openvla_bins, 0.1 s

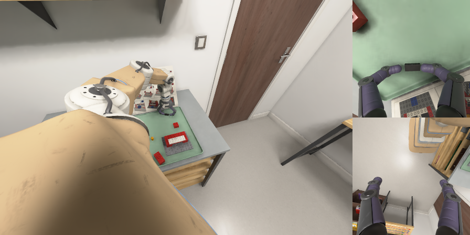R 332 213 62, 0 70 72, -53 -61 59, 126, tips 0 -74 146, 0 74 147. L -68 -17 866, 0 70 72, -98 -14 14, 38, tips 0 27 130, 0 -27 130. Base. Head 58 46. Camera 613, 0 -69 -72

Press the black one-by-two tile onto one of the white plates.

128 128 128 128 128 128 255 128 128 128 128 128 128 128 128 128 128 128 128 77 128 128 128 128 128 128 128 128 128 128 128
